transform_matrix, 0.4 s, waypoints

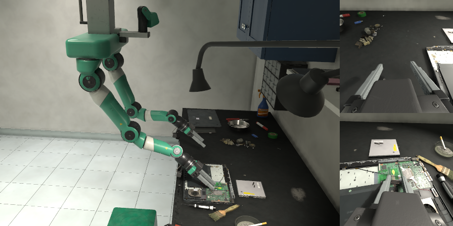R 571 -228 788, 77 -19 -61, -24 -97 0, 30. L 532 146 834, 76 1 -65, 7 -99 7, 80. Base. Camera 426 -1537 1652, -5 93 -36, 100 6 3
right matrix: 0.597 -0.239 0.766 0.571 -0.147 -0.971 -0.188 -0.228 0.789 0.000 -0.615 0.788; gripper: 0.030
left matrix: 0.649 0.074 0.758 0.532 0.101 -0.995 0.011 0.146 0.754 0.069 -0.653 0.834; gripper: 0.080
base: 0.000 0.000 0.000

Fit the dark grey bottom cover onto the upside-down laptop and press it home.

right matrix: 0.598 -0.243 0.764 0.571 -0.150 -0.970 -0.191 -0.228 0.787 0.000 -0.617 0.806; gripper: 0.050
left matrix: 0.649 0.074 0.757 0.532 0.101 -0.995 0.011 0.146 0.754 0.069 -0.653 0.835
